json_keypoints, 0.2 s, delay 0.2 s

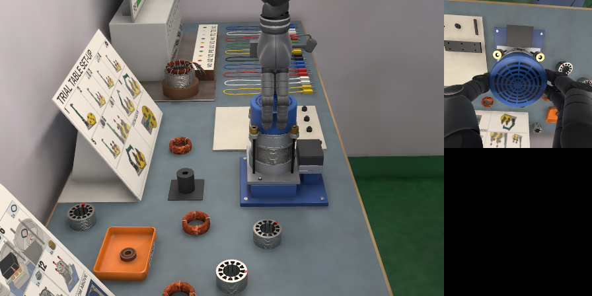R 667 -188 198, 0 0 -100, -34 94 0, 92, tips 0 -59 177, 15 56 178, -15 55 178. Base. Camera 383 782 727, 33 -78 -53, -93 -37 -3
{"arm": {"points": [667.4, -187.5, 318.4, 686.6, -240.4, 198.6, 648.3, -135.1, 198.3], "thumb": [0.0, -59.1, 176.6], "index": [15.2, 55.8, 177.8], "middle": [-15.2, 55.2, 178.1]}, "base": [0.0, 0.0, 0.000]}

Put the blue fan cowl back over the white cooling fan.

{"arm": {"points": [666.8, -187.5, 308.8, 683.3, -233.9, 189.1, 650.2, -142.6, 188.5], "thumb": [0.0, -26.9, 172.6], "index": [15.2, 31.2, 175.9], "middle": [-15.2, 29.8, 175.2]}, "base": [0.1, 0.0, 0.000]}
